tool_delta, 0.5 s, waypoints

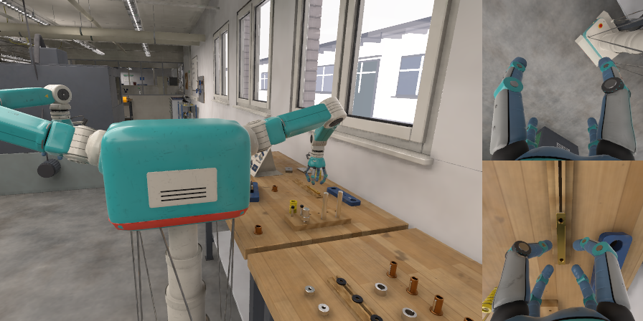R 378 460 1328, 0 100 -1, 87 0 -50, 47, tips 0 -30 123, 30 0 123, 0 30 123, -30 0 123. L -659 251 1026, 0 100 0, 96 0 28, 126, tips 0 73 123, 73 0 123, 0 -73 123, -73 0 123. Base. Camera 529, 0 26 97, 100 -1 0

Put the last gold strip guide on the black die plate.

R502494543499500498501t500500500i501500500m500500500r500500500 L500500500500500500500 B500500500
